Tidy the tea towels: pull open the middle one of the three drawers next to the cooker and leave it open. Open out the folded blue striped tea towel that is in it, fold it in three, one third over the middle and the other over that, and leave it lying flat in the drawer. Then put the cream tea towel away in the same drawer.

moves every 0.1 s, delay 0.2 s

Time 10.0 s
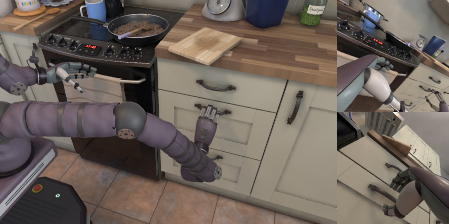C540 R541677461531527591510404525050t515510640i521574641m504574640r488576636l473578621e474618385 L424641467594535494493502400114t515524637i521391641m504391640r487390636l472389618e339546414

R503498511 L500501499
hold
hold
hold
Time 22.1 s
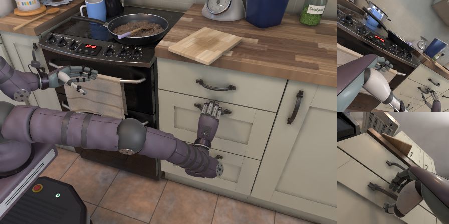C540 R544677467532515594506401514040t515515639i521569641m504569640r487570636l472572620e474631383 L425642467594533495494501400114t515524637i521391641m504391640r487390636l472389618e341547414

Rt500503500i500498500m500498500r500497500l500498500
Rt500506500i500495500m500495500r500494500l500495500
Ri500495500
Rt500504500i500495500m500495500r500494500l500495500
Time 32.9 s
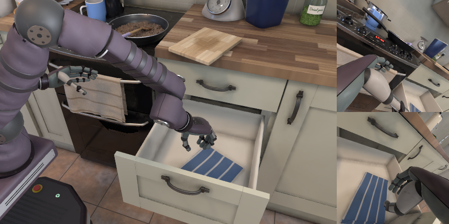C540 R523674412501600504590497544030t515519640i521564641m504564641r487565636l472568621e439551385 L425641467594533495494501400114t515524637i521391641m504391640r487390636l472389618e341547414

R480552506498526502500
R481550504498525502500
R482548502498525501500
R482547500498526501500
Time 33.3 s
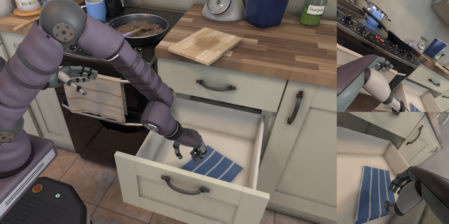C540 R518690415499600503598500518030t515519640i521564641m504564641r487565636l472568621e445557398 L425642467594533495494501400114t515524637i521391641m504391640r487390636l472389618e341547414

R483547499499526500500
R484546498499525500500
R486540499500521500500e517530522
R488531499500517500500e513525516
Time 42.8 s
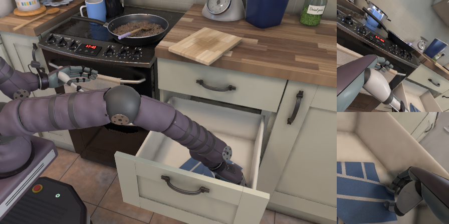C540 R559723406499600501600501496032t515519640i521566641m504565640r488565636l472568621e472603382 L425642467594533495494501400114t515524637i521391641m504391640r487390636l472389618e341547414

R494473502
R487464503
R478462504500501500500
R464471506500504500500e483453529
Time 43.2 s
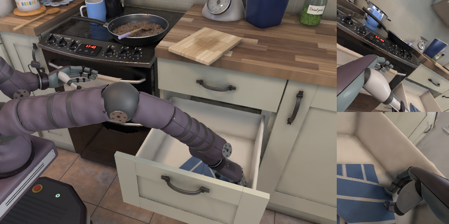C540 R558717407499600501600501496030t515520640i521564640m504565641r488565636l472568621e471597382 L425642467594533495494501400114t515524637i521391641m504391640r487390636l472389618e341547414

R452481508500506500500
R445491509500508500500e478461562
R443496508500508500500e476470564
R442499507499508501500e477477554
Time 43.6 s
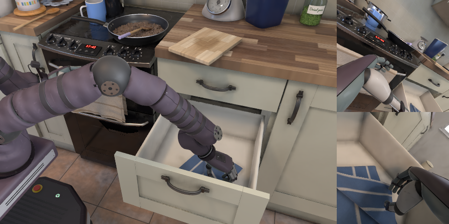C540 R545710409500600502600501492030t515520640i521564640m504565641r488565636l472568621e465583394 L425642467594533495495501400114t515524637i521391641m504391640r487390636l472389618e341547414

R439499508499509500500e479478536
R439501508499509500500
R445507507500507499500
R456514506500505500500
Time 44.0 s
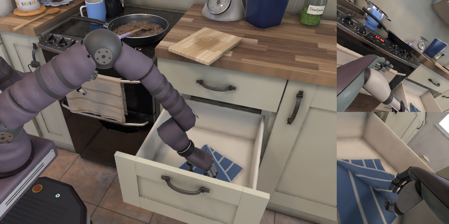C540 R529710411499600501599501483030t515520640i521564640m504565641r488565636l472568621e459577406 L425642467594533495494501400114t515524637i521391641m504391640r487390636l472389618e341547414

R469523504
R480527502
R487528500
R491525499
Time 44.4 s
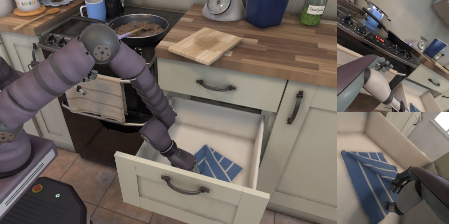C540 R515716413499600501598501478030t515520640i521564640m504565641r488565636l472568621e458576409 L425642467594533495494501400114t515524637i521391641m504391640r487390636l472389618e341547414

R494521499
R497516499
R499513499
R500510498
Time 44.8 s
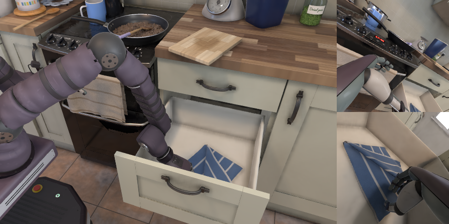C540 R513724413499600501598501478030t515520640i521564640m504565641r488565636l472568621e461582410 L425642467594533495494501400114t515524637i521391641m504391640r487390636l472389618e341547414

hold
R499503499
hold
hold
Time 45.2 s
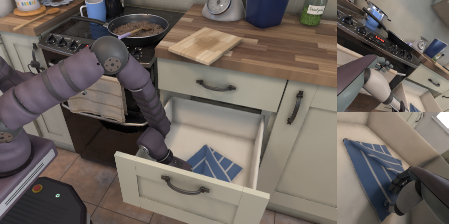C540 R513726412499600502598501478030t515519640i521564640m504564640r488565636l472568621e462584410 L424641467594533495494501400114t515524637i521391641m504391640r487390636l472389618e341547414

Rt500505499i500496500m500495500r500495500l500495500
R499501499t500505500
Ri500496500m500495500r500495500l500494500
R498500499t500504500i500496500m500495500r500495500l500494500
R499500499t500505500i500496500m500495500r500495500l500494500
Rt500505500i500496500m500495500r500495500l500494500
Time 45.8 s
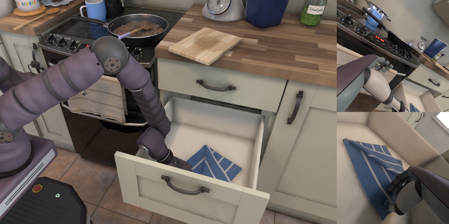C540 R513726412499600502598502478023t515522640i521560640m504559640r488560636l472561621e462584410 L425642467594533495494501400114t515524637i521391641m504391640r487390636l472389618e341547414

Rt500505500i500496500m500495500r500495500l500494500
R499499500t500505500i500496500m500495500r500495500l500494500
Rt500506500i500495500m500495500r500495500l500494500
Rt500506500i500495500m500495500r500495500l500494500
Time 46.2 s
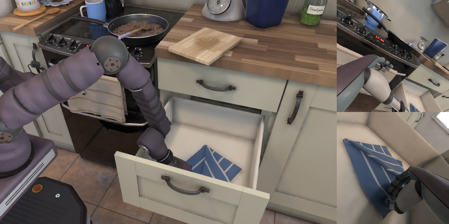C540 R513726412499600502598501478014t515526640i521556640m504553641r488554636l472554621e462583410 L425642467594533495494501400114t515524637i521391641m504391640r487390636l472389618e341547414

R499500499t500506500i500495500m500494500r500495500l500495500
Rt500507500i500495500m500494500r500495500
R499500499t500507499i500495500m500494499r500495500
Rt500503499i500494500
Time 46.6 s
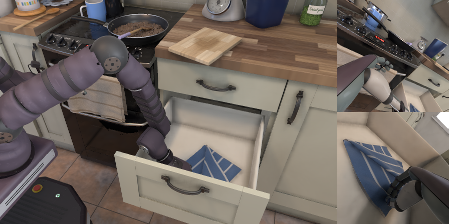C540 R513725412499600502598501478003t515531640i521550641m504547641r488547636l472546621e462583410 L425642467594533495494501400114t515524637i521391641m504391640r487390636l472389618e341547414

Rt500505498i499495499m500497498
Rt501517495i498493496m501495497
R499498500t502529490i498487493m501492496
R500492501t504539484i497482490m501488494
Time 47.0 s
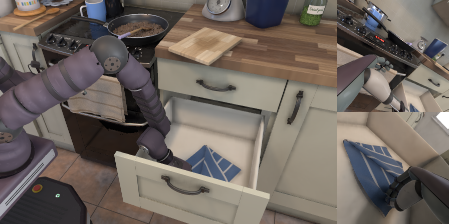C540 R514725412499600502598501478000t515531640i521547641m504545641r488542636l472545621e462583410 L425642467594533495494501400114t515524637i521391641m504391640r487390636l472389618e341547414

R500484503m501488493
R501477505t503536484m501487493
R500473507t503534484i490484492
R501470509500498499500
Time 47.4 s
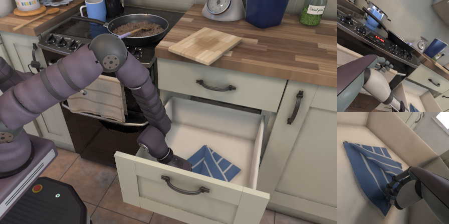C540 R514722413499600501598501478000t516537640i528545641m504543641r488542636l472545621e460581411 L425642467594533495494501400114t515524637i521391641m504391640r487390636l472389618e341547414

R502469511500496500500i491483491
R503468512500495500500t504533484i493481490
R503470512500494500500
R502478509i495479489
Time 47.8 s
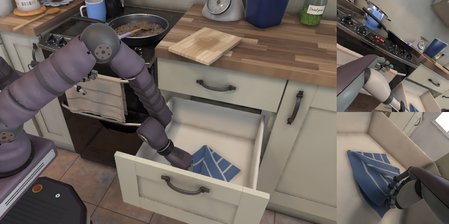C540 R514714416500600501598501480000t514539640i524547642m502543641r488542636l472545621e457575411 L425642467594533495494501400114t515524637i521391641m504391640r487390636l472389618e341547414

R501486505
hold
hold
hold
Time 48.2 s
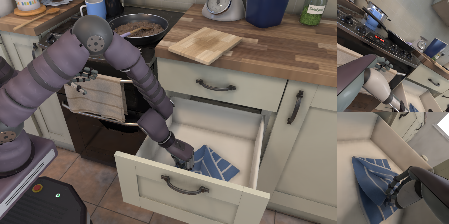C540 R515708419499600501599501484000t514539640i525547642m502544641r488542636l472545621e453570410 L425642467594533495494501400114t515524637i521391641m504391640r487390636l472389618e341547414

hold
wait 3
R496510495500502500500
R493520491500504500500
R491529488500505500500
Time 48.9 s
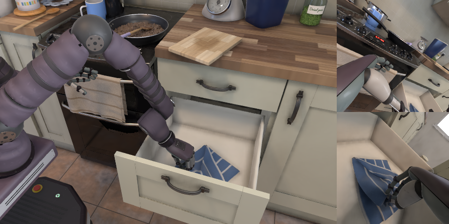C540 R515707419499600501599501484000t514539640i525547642m502544641r488542636l472545621e453569410 L425642467594533495494501400114t515524637i521391641m504391640r487390636l472389618e341547414

R491531488500505499500
R493528489500504499500
R494524492
R496520493
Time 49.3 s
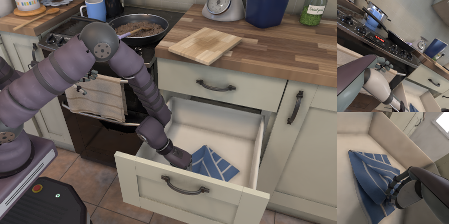C540 R513717415499600501598501479000t514539640i525547642m502544641r488542636l472545621e458576411 L425642467594533495494501400114t515524637i521391641m504391640r487390636l472389618e341547414

R496518496500501500500
R497512496
hold
R499502499
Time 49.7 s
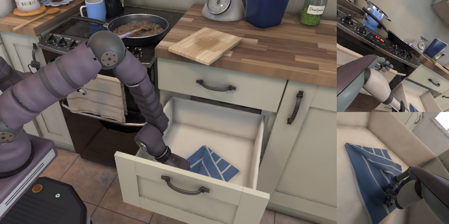C540 R512723413500600501598501478000t514539640i525547642m502544641r488542636l472545621e460581412 L425642467594533495494501400114t515524637i521391641m504391640r487390636l472389618e341547414

hold
hold
hold
Rm503489494
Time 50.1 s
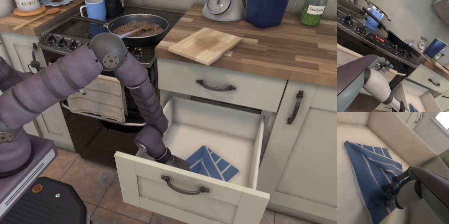C540 R512724413500600501597501478000t514539640i525547642m502544641r488542636l472545621e461582412 L425642467594533495494501400114t515524637i521391641m504391640r487390636l472389618e341547414

Rt503521490i495488493m503495496r499505500l500505500
Rt502500498i497502497m501508499r500513500l500512500
Rt501484500i497513499m501515499r500515500l500516500
Rt500480501i497513499m501517500r501510499l501510499
Rt500482501i498512500m501513500r500509500l500508500
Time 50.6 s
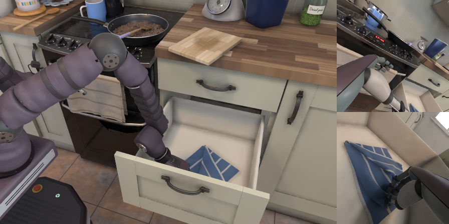C540 R512724413500600501597501478000t515539638i523552641m503549640r487551636l472554621e461582412 L425642467594533495494501400114t515524637i521391641m504391640r487390636l472389618e341547414

Rt500494500i499504500m500505500l500505500
Rm500499500
Rt500502500i500499500m500498500
Rm500499500
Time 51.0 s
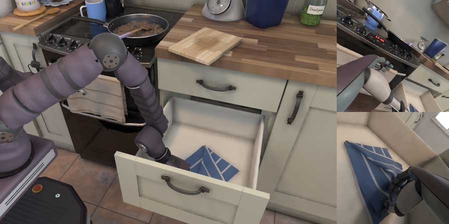C540 R512724413500600501597501478029t515520639i521564640m504564640r487563636l472565621e461582412 L425642467594533495494501400114t515524637i521391641m504391640r487390636l472389618e341547414

hold
Ri500499500
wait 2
R498489501e497492495
R497480502
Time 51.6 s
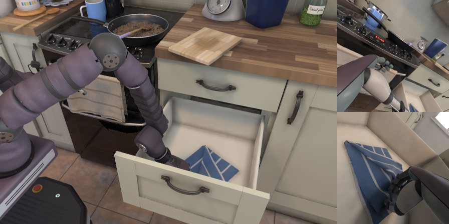C540 R512724413500600501597501478026t515522639i521562640m504562640r487563636l473565621e461582412 L425642467594533495494501400114t515524637i521391641m504391640r487390636l472389618e341547414

R496474503
R495475504
R496482503
hold
